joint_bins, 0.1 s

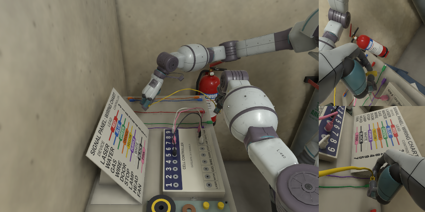R joints 70 43 -56 91 63 -56 -28, 822 -190 120, 31 -16 -94, 49 87 1, 0, tips 23 43 133, 29 72 136, 9 56 78. L joints 81 35 -79 126 70 -57 -29, 486 -105 159, 34 -11 -94, 33 94 1, 0, tips 24 -43 133, 27 -72 136, 9 -56 79. Torso joints 530. Base. Camera 703 747 761, 5 -83 -56, -100 -4 -3

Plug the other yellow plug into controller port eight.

131 125 129 127 134 121 137 1 128 128 128 128 128 128 128 128 128 127 134 129 132 126 130 125 1 128 128 128 128 128 128 128 128 128 128 128 128 128
